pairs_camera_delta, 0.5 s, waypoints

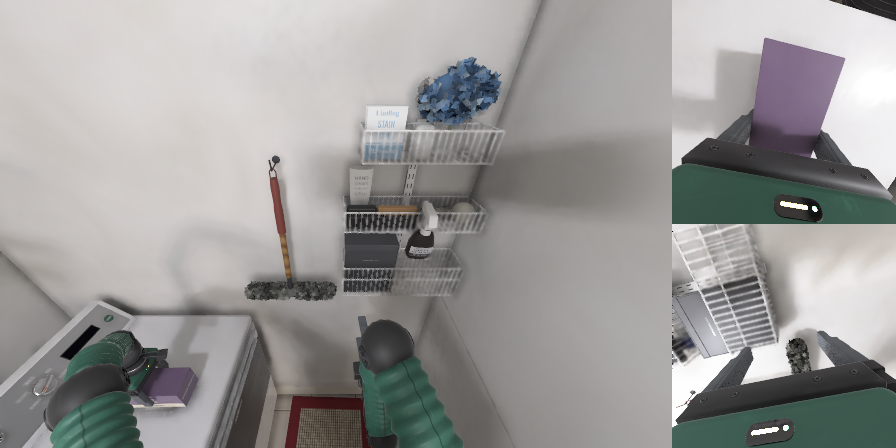R 84 359 751, -10 -54 83, 0 84 55, 110. L -605 552 762, 0 84 55, 1 55 -84, 84. Base. Head 0 33. Camera 1864, 0 -84 -55

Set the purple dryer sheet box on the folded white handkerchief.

R: position x=+0 y=+0 z=+0 rotation rx=+0.0 ry=+0.0 rz=+0.1 | L: position x=+0 y=+8 z=+4 rotation rx=+0.1 ry=+0.0 rz=+0.0 grip=-5
